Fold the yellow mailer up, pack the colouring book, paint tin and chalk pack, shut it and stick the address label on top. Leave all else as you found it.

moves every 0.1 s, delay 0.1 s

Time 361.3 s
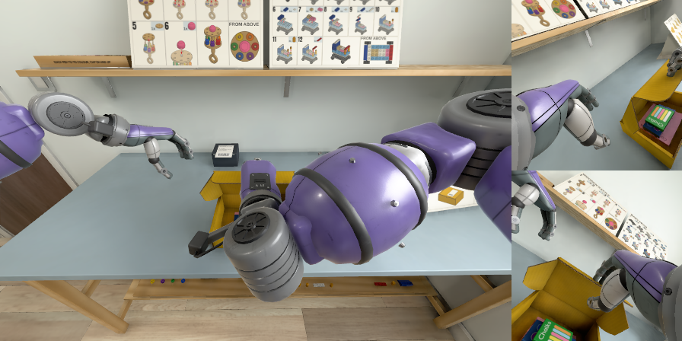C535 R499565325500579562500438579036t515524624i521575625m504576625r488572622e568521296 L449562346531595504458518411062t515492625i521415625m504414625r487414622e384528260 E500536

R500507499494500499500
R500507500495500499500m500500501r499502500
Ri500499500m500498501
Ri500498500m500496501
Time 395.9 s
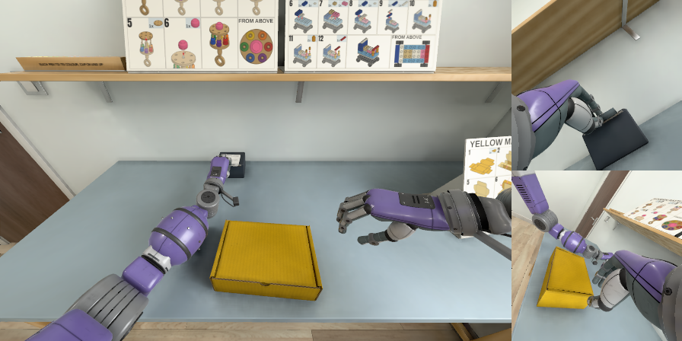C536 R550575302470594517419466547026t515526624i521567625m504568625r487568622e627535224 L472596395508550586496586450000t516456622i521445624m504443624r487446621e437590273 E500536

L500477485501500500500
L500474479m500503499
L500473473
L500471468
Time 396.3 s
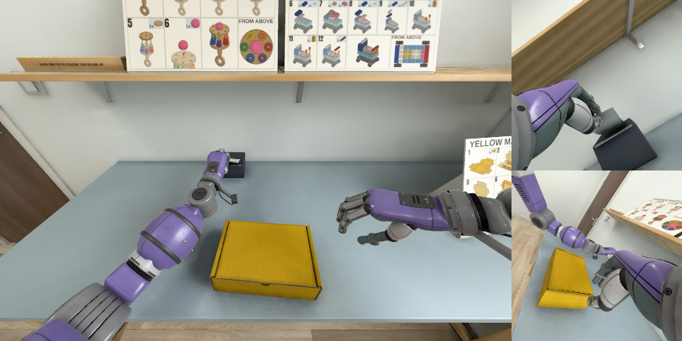C535 R550575302470594517419466547026t515526624i521567625m504568625r487568622e627535224 L472586388507550586496587450000t516456622i521446624m504443624r487447620e430591269 E500536

L501469465e471493490
L501476472
L500488486
hold
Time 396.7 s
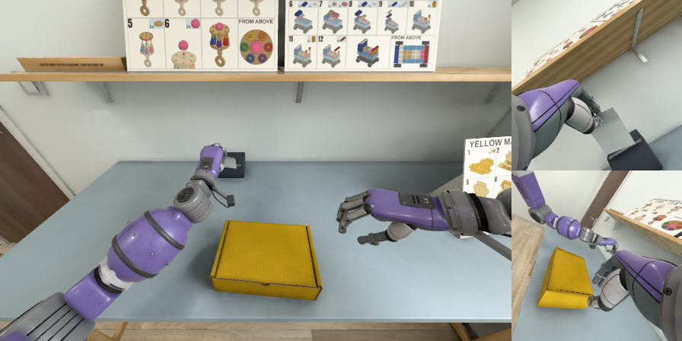C535 R550575302470594517419466547026t515526624i521567625m504568625r487568622e627535224 L472574374508550586496587450000t516456622i521445625m504443624r487447620e419589265 E500536

L500500501500500500500
hold
B495501498
B483502492
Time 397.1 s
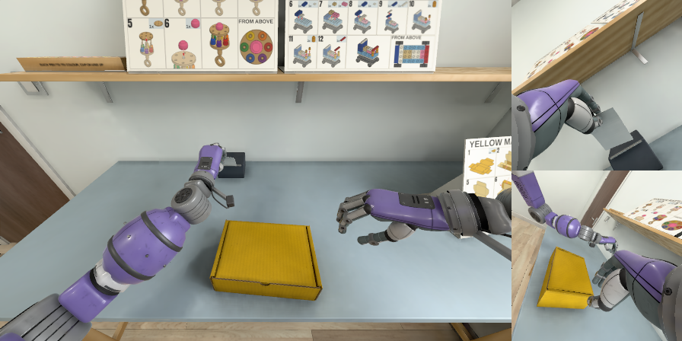C535 R550575302470594517419466547026t515526624i521567625m504568625r487568622e627535224 L472574373507550586496587450000t516456622i521445625m504443624r487447620e418589265 E500536

B468505485
B456507479
B452508477
B454508478
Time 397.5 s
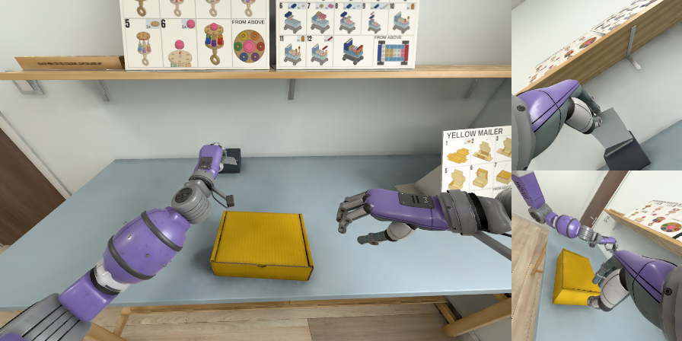C536 R550575302470594517419466547026t515526624i521567625m504568625r487568622e626534224 L472574373507550586496587450000t516456622i521445625m504443624r487447620e418588265 E500536

B466506484
B481503491
Lt501492498i499509497m501503499
hold
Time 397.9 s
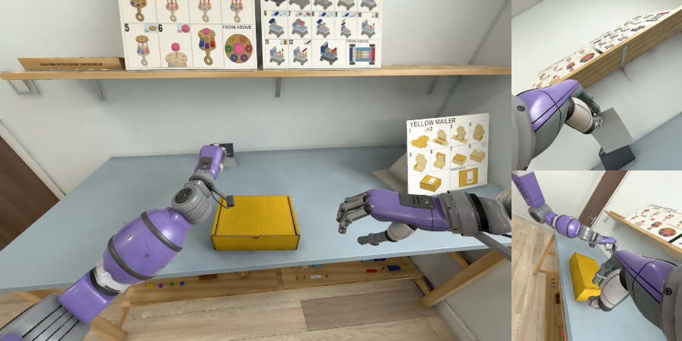C535 R550575302470594518419465547026t515526624i521567625m504568625r487568622e627535225 L472573374507549587496587451000t516456622i521445625m504443624r487447620e419589266 E500536

hold
Lt501491496i500510496m500505498
hold
hold
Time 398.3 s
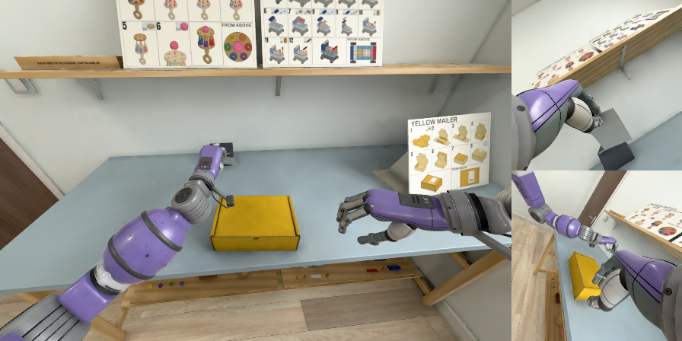C535 R550575302470594517419466547026t515526624i521567625m504568625r487568622e627535224 L472574373507550586496587450000t516456623i521446625m505444624r487447620e418589265 E500536

hold
hold
R498500503499500499500t500501500i500499500m500499500 L502500497
R490502519496501493500 L513500481
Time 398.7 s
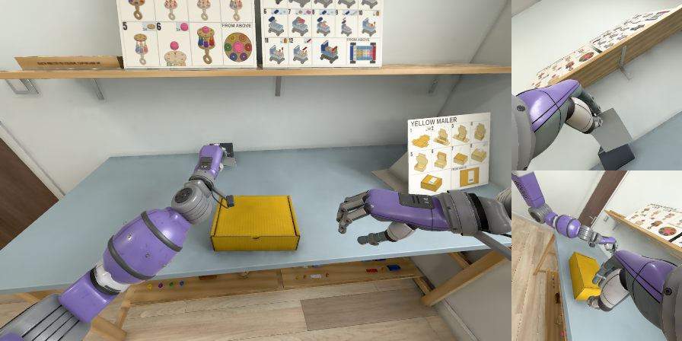C535 R550575302470594517419466547026t515526624i521567625m504568625r487568622e627535224 L472574373507550586496587450000t516456622i522446625m504444624r487447620e418589265 E500536

R481505535492502487500m499500500r500499500 L525500463500499500500
R477506543491503485500m500499500 L530500456500498500500e511516485
R476506545491503485500m501500500r500498500 L531500455500498500500e514516486
R476506545491503484500t501505499i500497500m500499500r500499500e464473570 L532500454500498500500e518517486
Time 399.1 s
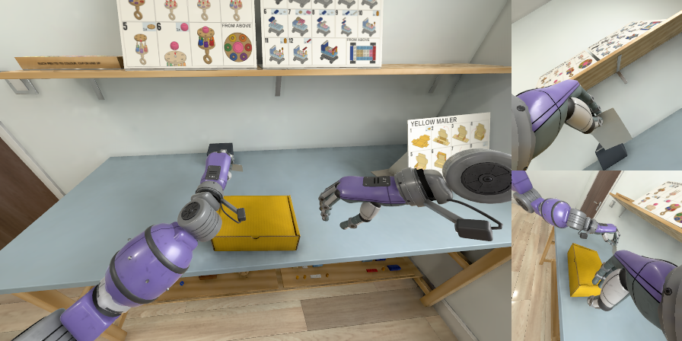C535 R544577314485599508416483551025t515527624i521566625m504567625r487567621e623528246 L481574360506550586497587450000t516456622i522446625m504444624r487447620e421593260 E500536

R477506544491503484500t500502500i500498500m500498500r500499500e457475563 L531501456
R477506544491503484500t500504499m500499499e450480558 L529502459500499500500t502490497m500503499
R478506541491503485500t500499500m500499500 L525505464500499500500
R486503525495502490500 L517512475
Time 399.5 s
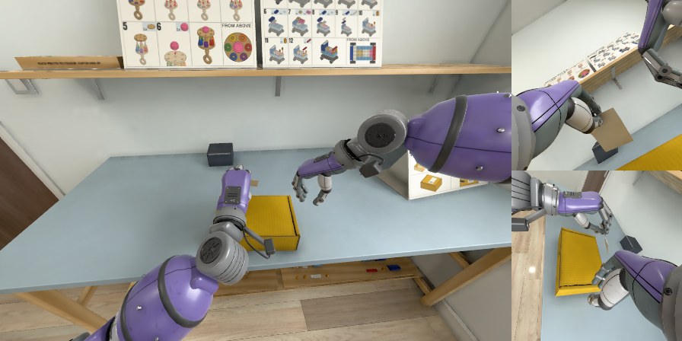C535 R535580333509599493417511555020t515530624i521564625m504565625r487566621e604518274 L494574341505550587498587450000t516456623i522446625m504444624r487447620e430600254 E500536

R494501508 L509517487
R491503501 L504516493499500501500
R482506500 L502513494498500501500
R478507501 L500512494497500500500
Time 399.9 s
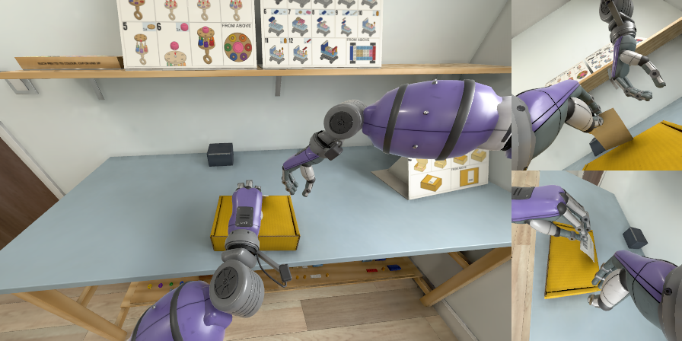C535 R529581340517598488420521556020t515529624i521564625m504565625r487566621e594516283 L499580333504550586498586450000t516456623i522446625m504444625r487447620e433604248 E500536

R477507500 L500513492495500500500
R478507500e484499509 L500513491494500500500e498501495
R477507500e483498510 L500514491493500500500e498501495
R477506501e483500509 L500515492493500500500e499501494
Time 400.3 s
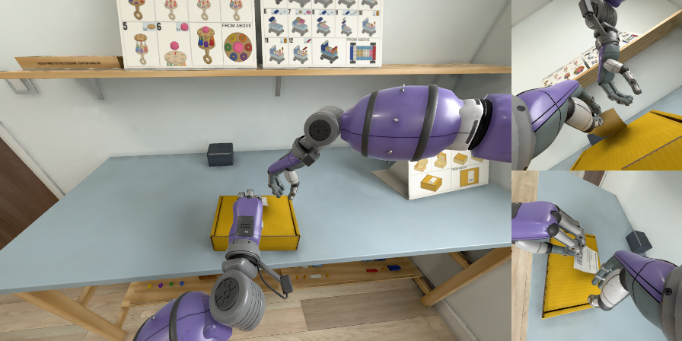C535 R520584340517598488420521556020t515529624i521564625m504565625r487566621e587517287 L499586330504556583498583444000t516456623i522446625m504444625r487447620e433605244 E500536

R478507500e484503509 L500516493493500500500
R478507500e484502508 L500515495493500501500
R478508500e482503509 L500512497494500501500
R478513501e483505508 L500507499496500500500
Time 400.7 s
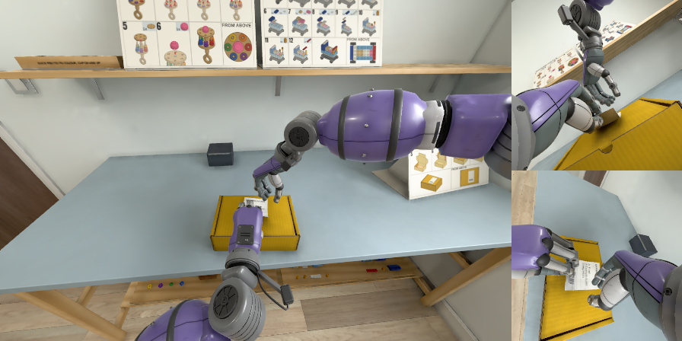C535 R510587340517598488420521556020t515529624i521564625m504565625r487566621e580517291 L499593326503564576497577436000t516456623i522446625m504444625r487447620e432606242 E500536

R479518500e483508508
R487517500e488508506
R496512500e495506503
R500508500e499503501
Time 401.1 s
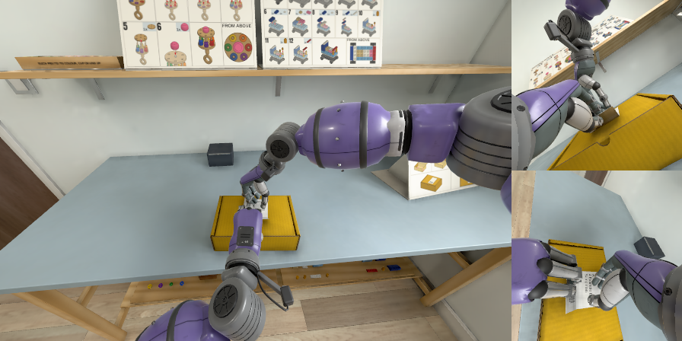C535 R502594340518598488420521556020t515529624i521564625m504565625r487566621e573520295 L499595326503567574497574433000t516456623i522446625m504444625r487446621e433606242 E500536

R500507500 Lt502489496i498511496m500505498
hold
hold
Ri501503501
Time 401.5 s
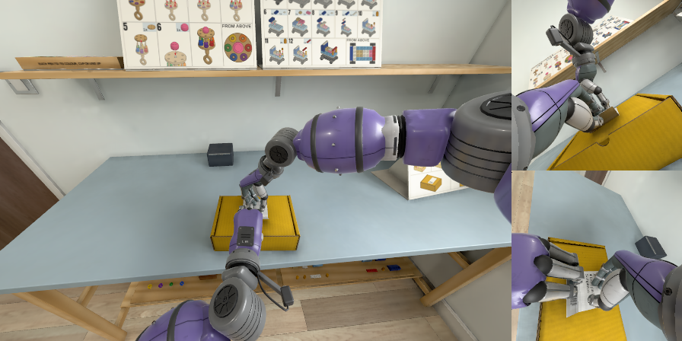C535 R501596340517598489419520556019t515529624i521562625m504564625r487566621e573521295 L499595326503567574497574433000t516457623i521446625m504445624r487447621e433606242 E500536

Lt502488495m500502499
Ri501504501
Rm500501501
R501503499i500505501
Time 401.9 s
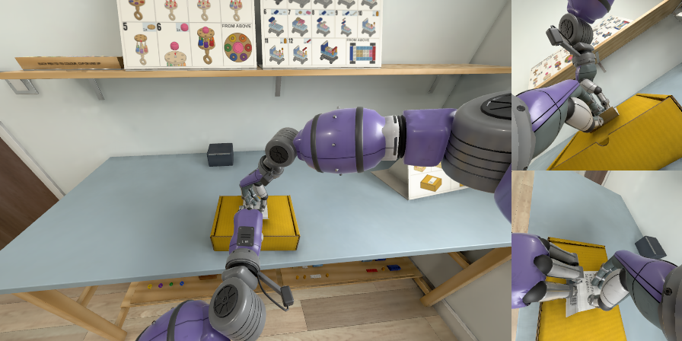C535 R501596340517598489419520556019t515529624i521562625m504564625r487566621e573521295 L499595326503567574497574433000t516457623i520446625m504446624r487446621e433606242 E500536

L499500501
Ri500505501
Ri500506501
hold
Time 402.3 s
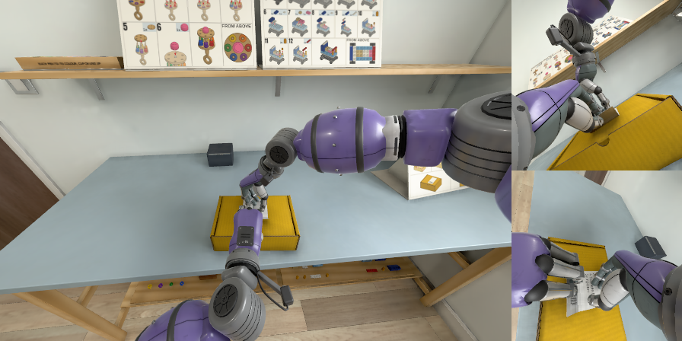C535 R501596340517598489419520556020t515529624i521563625m504564625r487566621e573521295 L499595326504567574497574433000t516457623i520446625m504446624r487446621e432606242 E500536

Ri500506502m500502501
Lt501494498i500506498m500501500r501500500
Ri500506502 L499499501t499500500i500501500m500501500r500501500
Lt500501500i500499500m500499500r500499500
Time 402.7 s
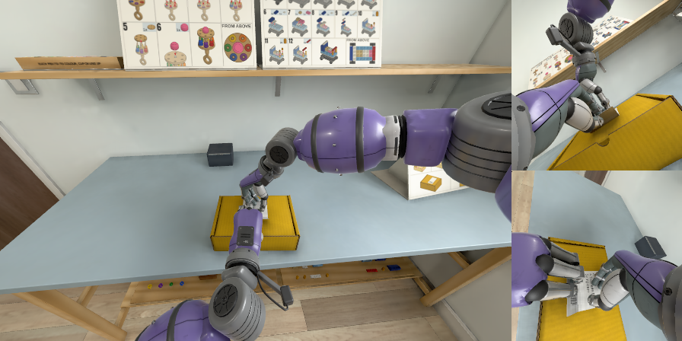C535 R501596340517598489419520556020t515529624i521564625m504565625r487566621e573521295 L499595326503567574497574433000t516457623i521446625m504445624r487446621e432606242 E500536

L499498500t500502500i500498500m500498500r499498500
Ri500507501 L499498500t499500500i500500499m500499500r500499500
L500498500t499500500i500499500m500499500r500499500
Rm499502501 L500498497t499504500i500495500m500495500r500495500
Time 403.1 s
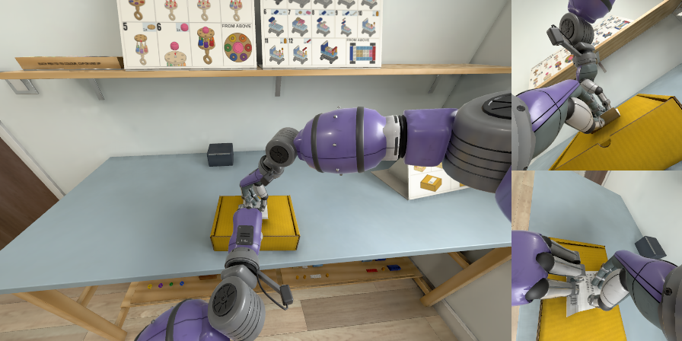C535 R501596340517598489419520556020t515529624i521563625m504565625r487566621e573521295 L499594326503567574497574433000t517460624i521445625m504444625r487445621e432606242 E500536

Ri500507502 L500498491t498511499i500491500m500491500r500491500
L500499483t497511499i500492500m500493500
Ri500508502m500502501 L501499473t497509499m500496501r500495500
L501497467e498504481
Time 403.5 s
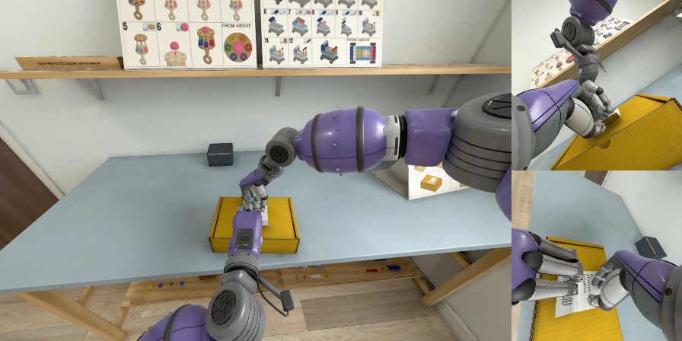C535 R501596340517598489419520556020t515529624i521563625m503564625r487566621e573521295 L499594323503567574497574433019t516470624i521437625m504436625r487437621e432606240 E500536

L501493464e498503481
L501493472e500502484
Ri501509502 L501496486e502501492
Rm500499499 L501500496t501500500e502501498
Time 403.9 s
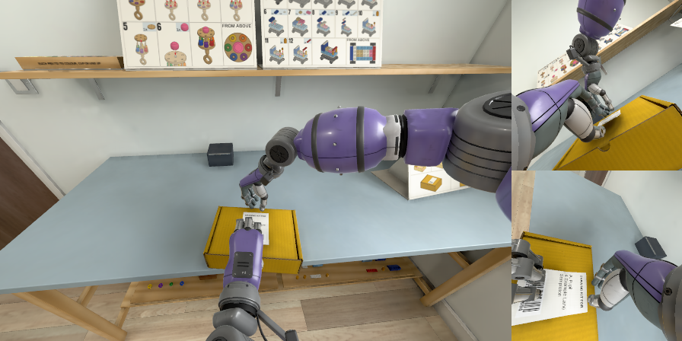C535 R501596340516598489419520556020t515529624i521563625m504566626r487566621e573521295 L499592310503567574497575433024t513474624i521435625m504435625r487435621e431607232 E500536

Ri501510501 Lt501499501
Lt501498501
Lt501497501
Ri500510502
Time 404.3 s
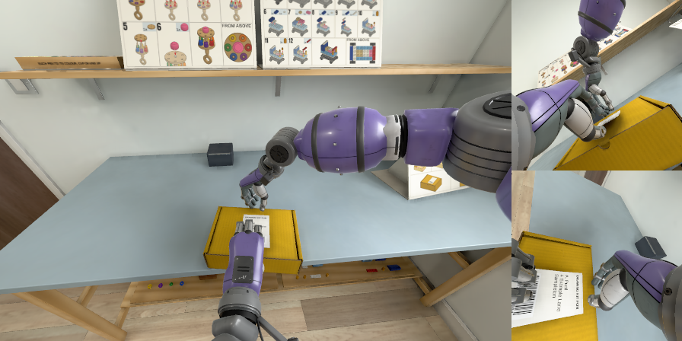C535 R501596340517598489419520556020t515529624i521564625m504565625r487566621e573521295 L499592309503567574497574433024t514474624i521435625m504435625r487435621e432608231 E500536

Lt501499500i500499500m500499500r500499501
R501502500500497501500 L488498501t501501500i500498500m500498500r500498501
R501498499502493503500 L469494502499502500500t501500500i500499500m500499500r501500500
R500495499503492505500i500510502 L463494508499503500500t500503499i500498500m500498499r501498500e457483503
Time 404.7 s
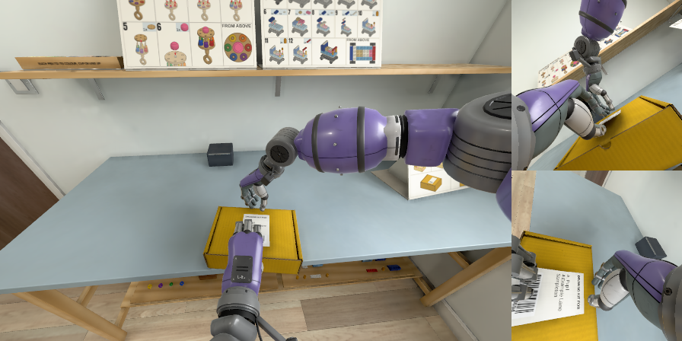C535 R501596340516598489418519554021t515529624i521565625m504565625r487566621e573521295 L497591309503567574497574433023t515472625i521435625m504434625r487434622e430607231 E500536

R499493498503491506500 L470495515499502500500t500501499i501500500m501500500r500499500e465482509
R500494496503490505500i500495499 L476495520499501500500t500504499i500497500m500497500r500497500e473484511
R499497493502488505500i500491499 L477496521499501500500t500503500i500498500m500498500
R498501491501487504500 L471495521499502500500t500505500i500496500m500496500r500496500
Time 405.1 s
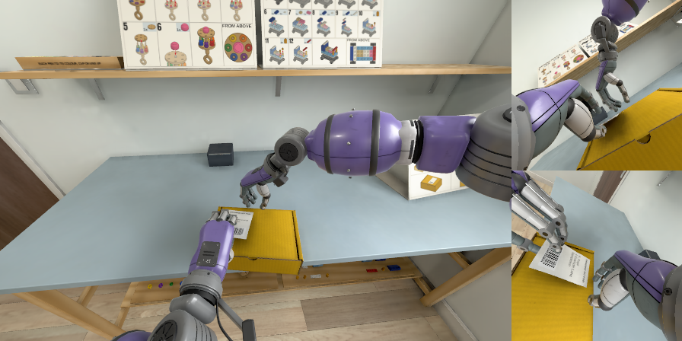C535 R501593339509599496410510543025t515529624i521573627m504565625r487566621e579524293 L484589314506568573495573432027t516474624i521433625m504433625r488432622e414600234 E500536

R498501491501487504500 L461493522499503500500i500498500m500498500r500498500
R498500490501487504500 L456491519499503500500t499506500i500496500m500496500r500496500e453460500
R498501490501488503500 L455492513499503500500t499504500i500498500m500498500r500498500e454454494
R499504493501491502500 L454492506499503500500t500506500i500496500m500496500r500496500e457449486
